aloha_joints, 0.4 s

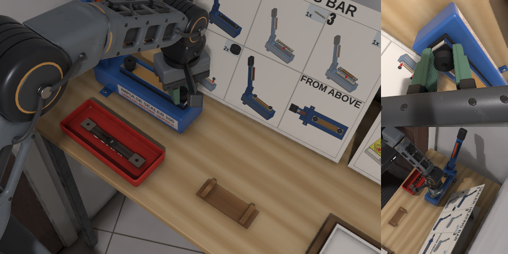R joints -3 31 89 0 59 117, 562 23 90, 0 0 -100, -91 42 0, 24. Torso joints 405. Camera 107 -375 815, 45 37 -81, 65 -76 2
[-0.046, 0.547, 1.555, -0.002, 1.036, 2.046, 0.26, 0.405]

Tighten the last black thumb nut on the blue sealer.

[-0.044, 0.544, 1.559, -0.002, 1.035, 1.858, 0.42, 0.405]
